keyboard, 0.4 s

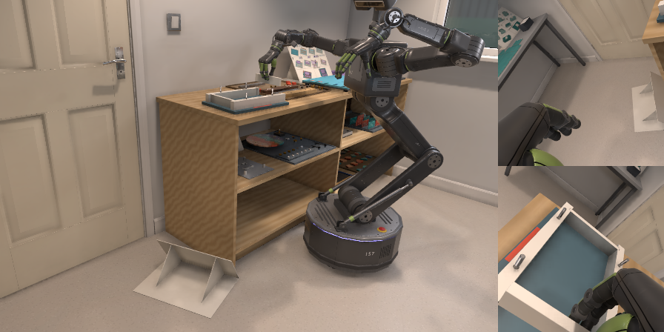R 109 307 2021, 0 100 0, -76 0 -65, 5, tips 15 35 124, 24 55 126, 6 56 125, -10 40 59, -20 38 54. L 384 197 1420, 0 100 0, 99 0 12, 96, tips 15 12 123, 21 -106 124, 4 -106 125, -13 -107 122, -28 -104 102. Base. Camera 1254, 1 37 93, 100 -3 0

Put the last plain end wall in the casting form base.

R> f11 s5 q1 x5
